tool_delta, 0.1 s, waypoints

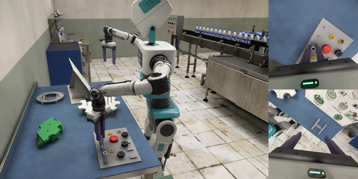R -208 440 1742, 0 100 0, -73 0 69, 108. L -172 645 934, 0 100 0, 55 0 83, 21. Base. Camera 699, 0 37 93, 100 -1 0

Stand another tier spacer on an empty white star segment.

R500500500500500501500 L506504467500500500479 B500500500
